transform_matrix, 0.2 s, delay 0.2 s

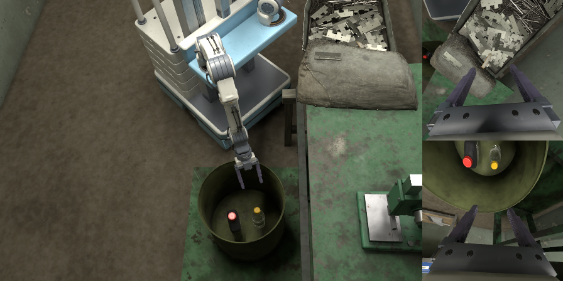R 755 -413 501, 45 -22 -87, 43 90 0, 70. L 622 353 984, 0 0 -100, 0 100 0, 80. Camera 1280 -760 1995, -47 21 -86, 64 75 -16
right matrix: -0.782 0.431 0.449 0.755 0.373 0.902 -0.217 -0.413 -0.499 -0.002 -0.867 0.501; gripper: 0.070
left matrix: -1.000 -0.001 0.000 0.622 -0.001 1.000 0.001 0.353 0.000 0.001 -1.000 0.984; gripper: 0.080

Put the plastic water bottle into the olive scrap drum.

right matrix: -0.783 0.431 0.447 0.724 0.373 0.902 -0.216 -0.398 -0.497 -0.002 -0.868 0.601
left matrix: -1.000 0.000 0.000 0.622 0.000 1.000 0.000 0.353 0.000 0.000 -1.000 0.985
